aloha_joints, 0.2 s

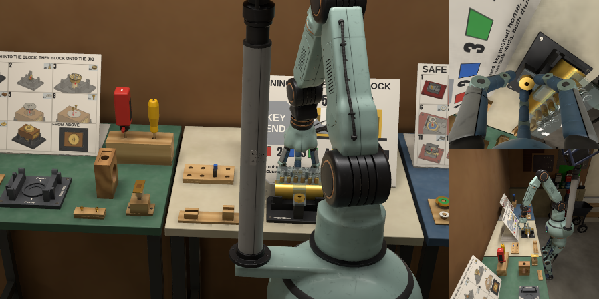R joints -14 26 127 -6 19 -162, 391 94 77, 7 0 -100, -100 -1 -7, 33, tips 0 -24 147, 16 19 146, -21 13 147. Torso joints 318. Base. Camera -1268 193 1163, 85 5 -53, 7 -100 1
[-0.242, 0.456, 2.210, -0.102, 0.336, -2.820, 0.23, 0.000, -0.024, 0.147, 0.016, 0.019, 0.146, -0.021, 0.013, 0.147, 0.318, 0.000, 0.000, 0.000]

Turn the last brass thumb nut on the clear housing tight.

[-0.225, 0.457, 2.208, -0.093, 0.337, -2.844, 0.23, 0.000, -0.024, 0.147, 0.014, 0.018, 0.146, -0.022, 0.013, 0.147, 0.318, 0.000, 0.000, 0.000]
